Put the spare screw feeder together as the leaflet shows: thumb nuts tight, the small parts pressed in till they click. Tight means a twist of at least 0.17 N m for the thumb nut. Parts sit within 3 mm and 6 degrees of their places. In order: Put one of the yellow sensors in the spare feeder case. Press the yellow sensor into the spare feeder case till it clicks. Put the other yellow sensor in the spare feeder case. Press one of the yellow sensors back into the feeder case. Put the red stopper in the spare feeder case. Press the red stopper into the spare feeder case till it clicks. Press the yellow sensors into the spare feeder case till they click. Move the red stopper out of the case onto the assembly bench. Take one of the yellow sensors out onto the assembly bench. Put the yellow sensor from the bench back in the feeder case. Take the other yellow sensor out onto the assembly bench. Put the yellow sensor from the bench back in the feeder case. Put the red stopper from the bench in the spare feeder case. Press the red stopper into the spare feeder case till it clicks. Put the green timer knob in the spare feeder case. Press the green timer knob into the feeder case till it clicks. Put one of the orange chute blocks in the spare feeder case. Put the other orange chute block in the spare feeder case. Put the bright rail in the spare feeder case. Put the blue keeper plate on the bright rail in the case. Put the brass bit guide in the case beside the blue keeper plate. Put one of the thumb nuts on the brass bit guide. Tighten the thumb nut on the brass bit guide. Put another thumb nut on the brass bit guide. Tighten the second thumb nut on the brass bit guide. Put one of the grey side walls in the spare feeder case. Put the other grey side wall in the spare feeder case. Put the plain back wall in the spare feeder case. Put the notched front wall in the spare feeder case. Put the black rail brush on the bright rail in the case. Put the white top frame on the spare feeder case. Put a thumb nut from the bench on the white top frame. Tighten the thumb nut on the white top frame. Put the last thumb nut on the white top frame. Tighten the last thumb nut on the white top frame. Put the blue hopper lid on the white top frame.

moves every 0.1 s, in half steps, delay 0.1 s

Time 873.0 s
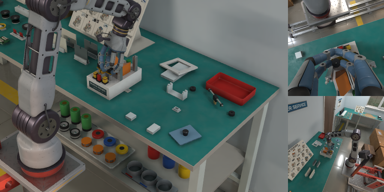C536 R470742629467593482452500587000t518493643i518504641m482517646r482483646e431648576

R497500503500540500500
R497500503500540500500
R497500503500540500500
R499500504500540500500
R499500504500540500500
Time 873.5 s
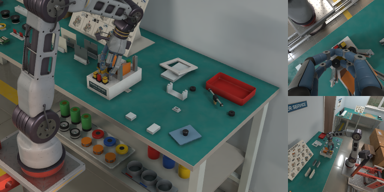C536 R469742630463593494484500599000t518493643i518504641m482517646r482483646e430647573

R497500503500540500500
R499500504500540500500
R500500503501538501500
R500500503501538501500
R500500503500540500500
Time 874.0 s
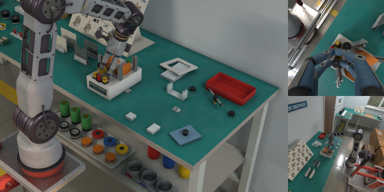C536 R469742632463593507517500599000t518493643i518504641m482517646r482483646e427646570

R500500503500540500500
R500500503500538500500
R501500501500538500500
R501500501500538500500
R500500503500536500500
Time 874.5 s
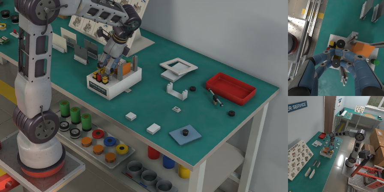C536 R470742633467593518549500587000t518493643i518504641m482517646r482483646e423645566

R500500503500528500500
R499500501500518500500
hold
hold
R500500500500500500500i500486492m500471485r500529485
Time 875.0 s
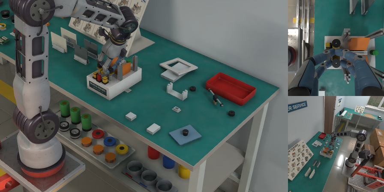C536 R470742633471593524563500577000t518493643i518504641m482517646r482483646e421645564

Rt500504497i500493496m500478490r500522490
Rt500493501i500507502m500493497r500507497
Rt500485503i500518505m500504500r500496500
Rt500486503i500518505m500506500r500494500
Rt500490503m500506501r500494501
Rr500496500
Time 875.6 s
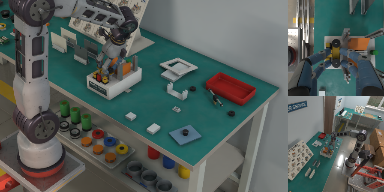C536 R470742633471593524563500577027t518478646i518521646m482522646r482478647e421645564

Rm500501500r500499500
hold
Rm500499500
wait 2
R500500500500496500500
R500500500500488500500
R499500499500478500500
R499500499500470500500
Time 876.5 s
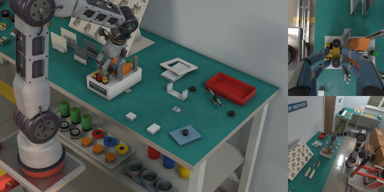C536 R470742633470593522559500581030t518477647i518522646m482523647r482476647e422645565

R499500499500464500500
R498502496500462500500
R498500496500462500500
R498500496500462500500
R500500497500462500500
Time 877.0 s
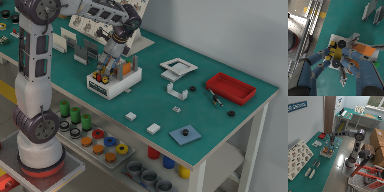C536 R469742632465593512532500595030t518477647i518522646m482523647r482476647e426646569

R500500497500462500500
R500500497499460501500
R500500497500460500500
R503500497500462500500
R500500497500462500500
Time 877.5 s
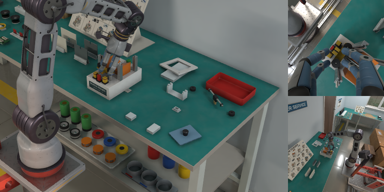C536 R469742631463593500498499600030t518477647i518522646m482523647r482476647e429647572

R500500497500462500500
R498500496500460500500
R501500496500462500500
R503500497499462499500
R503498497499462499500
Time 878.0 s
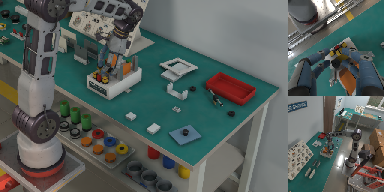C536 R469742630465593488466499594030t518477647i518522646m482523647r482476647e431647576

R501500499500462500500
R501500496500462500500
R501500496500464500500
R500500497500472500500
R501502499500482500500
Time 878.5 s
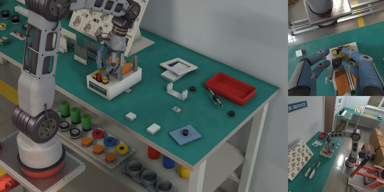C536 R470742629471593477437500578030t518477647i518522646m482523647r482476647e431648577

hold
hold
hold
Rt500504500i500497500m500496500r500503500
Rt500506500i500494500m500495500r500507500
Rt500506500i500496500m500495500r500510500
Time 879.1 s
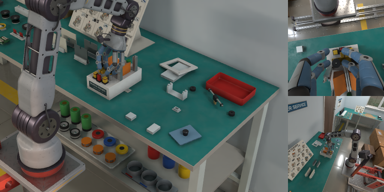C536 R470742628472593476433500575027t518479647i518521646m482522647r482478647e431648578

Rt500506500i500496500m500495500r500505500
Rt500505500i500496501m500498500r500500499
Ri500496500m500499499r500499499
Rt500503499i500497499m500495498r500507498
Rt500508496i500489495m500485495r500517495
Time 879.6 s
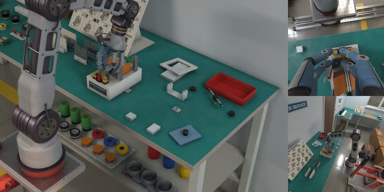C536 R470742628472593476434500575012t518487647i518515647m482520647r482480647e431648578

Rt500515492i500480490m500475490r500527489
Rt500517491i500476487m500469486r500532485
Rt500511494i500483491m500471486r500530485
Rt500510495i500485492m500472487r500529486
R499500501500502500500i500487493m500473488r500528487
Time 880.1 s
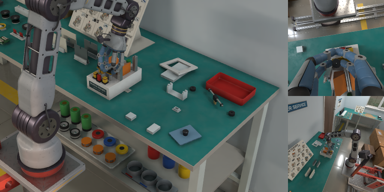C536 R470742628472593476434500575000t518494643i518505642m482518646r482483646e431648578

R499500501500506500500t500509495m500474488r500527487
R499500501500516500500t500509496i500488494
R499500501500526500500t500508496m500475489r500527488
R499500504500534500500r500526488
R499500504500536500500i500489494m500476489
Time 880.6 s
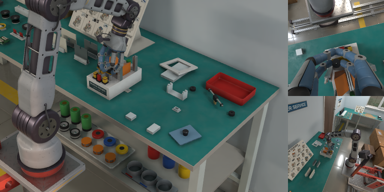C536 R470742629469593479444500583000t518494643i518505642m482518646r482483646e431648577

R499500504500538500500t500507497m500476490r500525489
R499500504500540500500i500490495m500477490
R499500504500540500500r500524489
R500500503500538500500i500491495m500478490
R500500503500538500500t500506497i500491496m500479491r500523490
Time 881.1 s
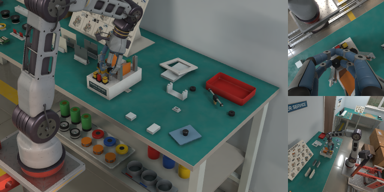C536 R469742630464593490474500597000t518494643i518505642m482518646r482483647e430647574

R499500504501538501500i500492496r500522490
R499500504501540501500t500505497m500480492r500522491
R499500504500540500500i500493496r500521491
R499500504500538500500
R500500503500538500500t500506497i500491496m500479491r500523490
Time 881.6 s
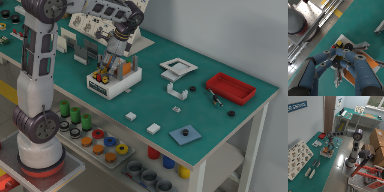C536 R469742631463593503508500600000t518494643i518506642m482518646r482483647e428646571

R502500504500538500500t500507497i500490495m500477490r500524489
R502500504500538500500t500508496i500489494m500476489r500525488
R502500504500538500500
R502500504501540499500i500489495m500477490r500525489
R502500504501538499500t500507496i500490495
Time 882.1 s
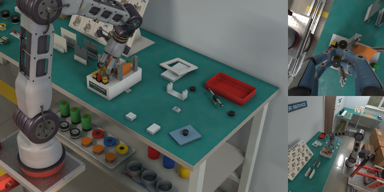C536 R470742632465593515540500592000t518494643i518505642m482517646r482483646e425645567

R503500503500536500500
R503500503500532500500t500507497r500524489
R501500501500522500500r500525489
R501498501501512499500i500489495m500476490
R501500501500506500500t500507496m500477490
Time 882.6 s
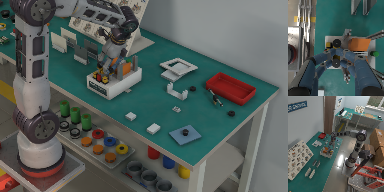C536 R470742633470593523562500578000t518494643i518506642m482518646r482483646e422645564

R500500500t500506497i500490496m500478491r500524490
R500500500500500500500i500491496m500479491r500523490
Rt500505497i500492496
Rm500480492r500522491
Rt500500499i500498498m500485494r500516493
Rt500491502i500509502m500496498r500504498
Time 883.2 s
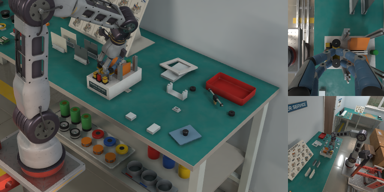C536 R470742633471593524563500577000t518493643i518506642m482518646r482483647e421645564

Rt500484503i500517504m500504500r500495500
Ri500516504m500505500r500494500
Rm500505500r500494500
Rt500497501r500497500
Rm500501500
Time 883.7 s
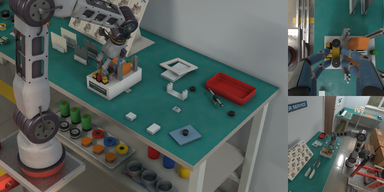C536 R470742633471593524563500577030t518477647i518523646m482523646r482477646e421645564

hold
Rr500501500
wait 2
R500500500500494500500
R499500499500488500500
R499500499500478500500
R500500497500470500500
R500500497500464500500
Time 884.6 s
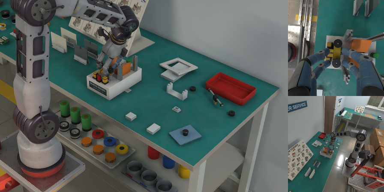C536 R470742633468593520552500585030t518477647i518523646m482523646r482477646e423645566

R498500496500462500500
R499500499500462500500
R499502499500462500500
R499502499500462500500
R500500497500462500500
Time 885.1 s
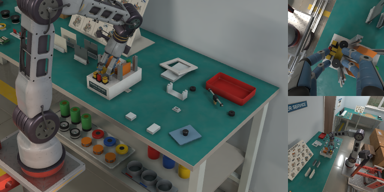C536 R469742632464593509522499598030t518477647i518523646m482523646r482477646e427646570

R500500497499460501500
R498500496500460500500
R500500497500462500500
R498500496500462500500
R500502497500462500500
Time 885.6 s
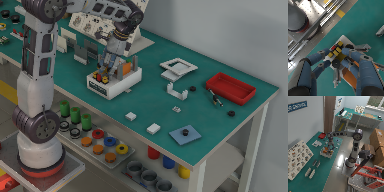C536 R469742631463593496488500599030t518477647i518523646m482523646r482477646e430647573

R501500496500462500500
R503500497500462500500
R503500497500460500500
R503500497500460500500
R503500497499462499500
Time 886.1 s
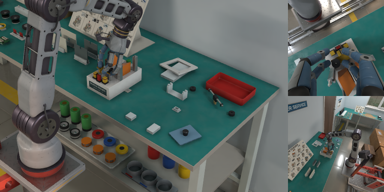C536 R470742629466593484456499590030t518477647i518523646m482523646r482477646e431647576

R501500496499464499500
R500500497500466500500
R500500497499472501500m500499501
R501502499500482500500
R501502499500492500500
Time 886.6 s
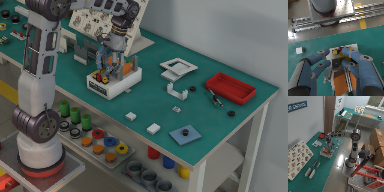C536 R470742629472593475434500575030t518477647i518523646m482523646r482477646e431648578

hold
R500502500
hold
Rm500501500
Rt500504500i500497500m500496500r500503500
Rt500505500i500494500m500495500r500507500
Rt500506500i500496500r500505500
Rt500505500i500496500m500495500r500505500
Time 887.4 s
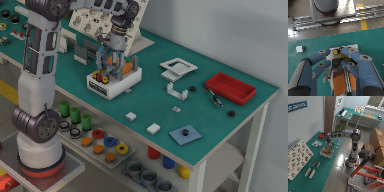C536 R470742629472593475433499575022t518481647i518519646m482520647r482481647e431648578

Rt500505500i500496500m500495500r500499500
Ri500496501m500499500
Rt500502499i500498499m500496498r500505498
Rt500508496i500489495m500486494r500516494
Rt500515492i500479489m500476489r500526489
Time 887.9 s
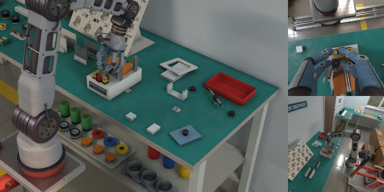C536 R470742629472593475433499575011t518487646i518514646m482518646r482481647e431648578

Rt500518491i500474486m500469485r500532484
Rt500513493i500481489m500469484r500532484
Ri500482490
Ri500483490
Ri500483491m500469485
Rm500470485
Rr500531485
Rt500511494
Ri500484491r500530485
hold
Rm500470486
hold
hold
hold
hold
hold
Rm500471486
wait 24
R500500500500502500500
R500500500500508500500
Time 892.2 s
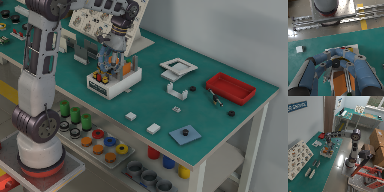C536 R470742628472593475434500575000t518494643i518505642m482517646r482483646e431648578

R500500500500516500500i500485492r500529486
R500500503500526500500
R500500503500534500500
R500500503500538500500
R500500503500538500500
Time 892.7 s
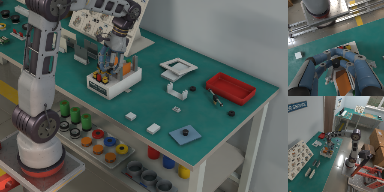C536 R470742629467593482452500588000t518494643i518505642m482517646r482483646e431648577

R499500504500538500500
R499500504500540500500
R499500504500540500500
R500500503500540500500
R500500503500538500500
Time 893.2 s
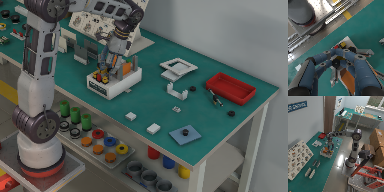C536 R469742630463593494484500599000t518494643i518505642m482517646r482483646e430647574

R499500504500538500500
R499500504500538500500t500510495
R500500506500540500500
R502500504500540500500m500472486
R502500504500540500500r500529486
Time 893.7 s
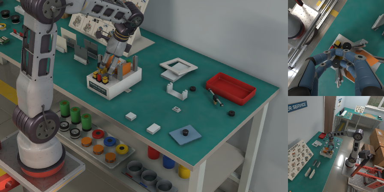C536 R469742632463593506518500598000t518494643i518505642m482517646r482483646e428646570

R500500503500538500500i500486492m500472487
R500500503500538500500m500473487r500528486
R502500504501538499500t500510495i500486493r500528487
R502500504501538499500
R501500501500538500500
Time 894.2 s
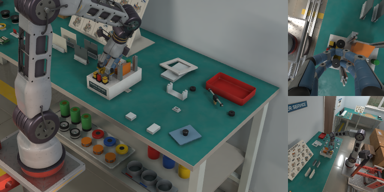C536 R470742633467593518549500587000t518494643i518505642m482517646r482483646e424645566

R501500501500532500500t500509495i500487493
R501500501500522500500m500474488r500527487
R501500501500512500500
hold
hold
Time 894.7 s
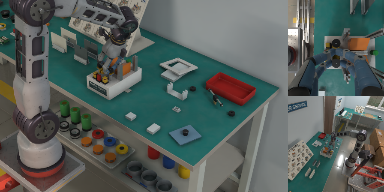C536 R470742633471593524563500578000t518494643i518505642m482517646r482483646e422645564

Rt500508496i500488494m500475489r500526488
Rt500503498i500494497m500482492r500519492
Rt500492502i500508502m500495498r500505498
Rt500484503i500517504m500505500r500496500
Rt500485503i500517504m500506500r500494500
Rm500506501
Rm500503501
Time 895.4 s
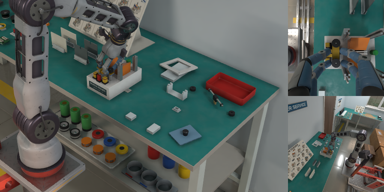C536 R470742633471593524563500578027t518478646i518521646m482522646r482478646e422645564

Rr500499500
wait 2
R499500499500496500500
R499500499500490500500
R499500499500478500500
R500500497500470500500
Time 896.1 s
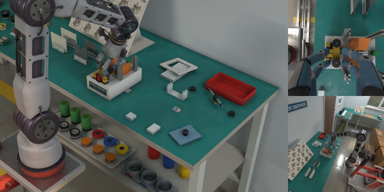C536 R470742633470593522560500580029t518477646i518522646m482524647r482477646e422645565

R500500497500464500500
R498500496500462500500
R497500497500462500500
R498500496500462500500
R500500497500460500500
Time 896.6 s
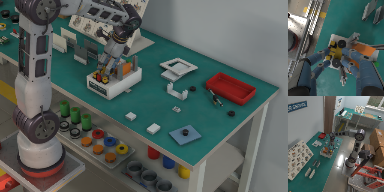C536 R469742632465593512532500595030t518477646i518522646m482524647r482477646e426646569

R501500499500460500500
R500500497500462500500
R500500497500462500500
R500500497500462500500
R500502497499460501500
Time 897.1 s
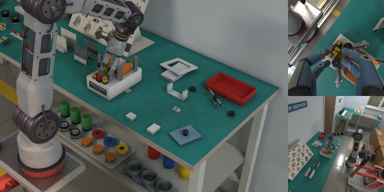C536 R469742631463593500498499600030t518477646i518522646m482524647r482477646e429647572

R500500497500462500500
R501500496500462500500
R501498496500462500500
R500500497499460499500
R500500497499460499500
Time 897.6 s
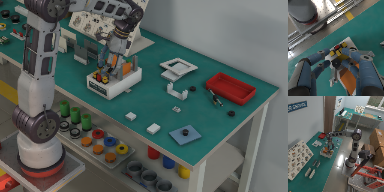C536 R470742630465593488466499594030t518477646i518522646m482524647r482477646e431647576

R501500499500462500500
R503502497500464500500
R503502497500466500500
R500500497500472500500
R501500499499482501500
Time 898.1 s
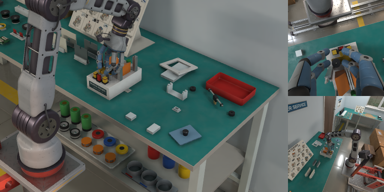C536 R470742629471593477438500578030t518477646i518522646m482523647r482477646e431648578

hold
R500502500500498500500
hold
R500500500
hold
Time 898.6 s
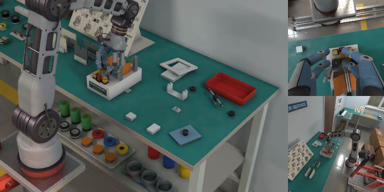C536 R470742628472593476433499575030t518477646i518522646m482523647r482477646e431648578

Rt500503500i500497500m500496500r500503500
Rt500506500i500494500m500495500r500506500
Rt500504500m500494500r500509500
Rt500504500i500496500m500495500r500504500
Rt500504500i500496500m500499500r500499500
Rt500504500i500496500
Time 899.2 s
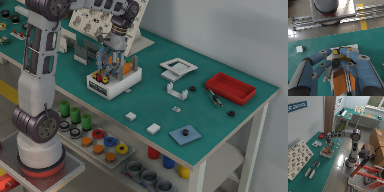C536 R470742628472593476434499575018t518483646i518517646m482519647r482481647e431648578

Rt500502499i500496499m500493498r500507498
Rt500507497i500488495m500483494r500518494
Rt500514493i500478489m500472488r500528488
Rt500518491i500475486m500467483r500533483
Rt500512493i500482490
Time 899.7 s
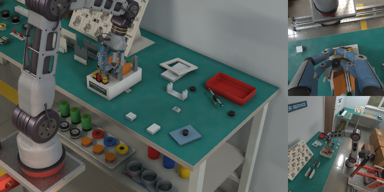C536 R470742628472593476434499575000t518492643i518504642m482517647r482483646e431648578

Ri500484491
hold
Rm500468483
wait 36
R500500500500502500500
R499500501500508500500
R499500501500516500500
